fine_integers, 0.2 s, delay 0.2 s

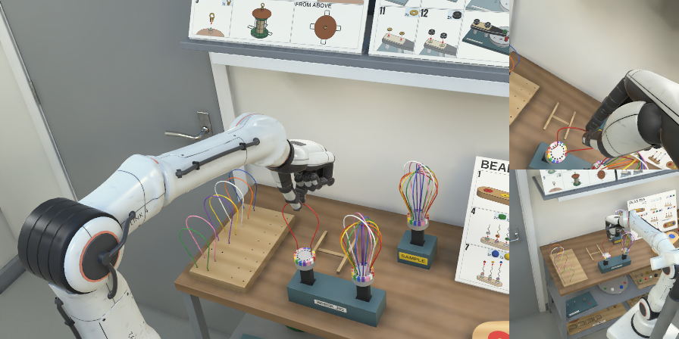R 539 -183 278, 5 0 -100, 91 -41 4, 0, tips 21 57 177, 23 78 179, 9 62 101, -14 58 90, -30 56 81. Base. Camera -477 -362 1098, 79 21 -57, 15 -98 -14
53925,-18259,27847,26159,16948,630,0,2133,5745,17715,2336,7756,17867,921,6194,10066,-1404,5778,8954,-2994,5594,8096,0,0,0

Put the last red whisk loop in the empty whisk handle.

53931,-18257,27849,26161,16947,629,0,2195,6101,17622,2388,7406,17766,919,6190,10123,-1418,5790,9007,-2969,5597,8125,-10,3,3
